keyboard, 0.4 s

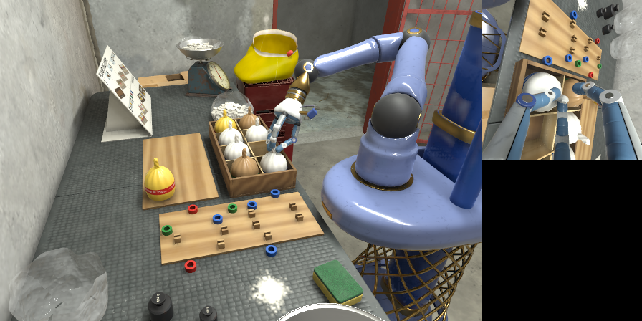R 97 507 882, -40 71 -58, -90 -43 8, 21, tips 0 -11 147, 24 14 147, -13 9 151. Base. Camera 632, -1 53 85, 100 1 0

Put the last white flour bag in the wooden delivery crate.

> z3 thumb 0 -4 1 index 1 1 0 middle -8 8 3
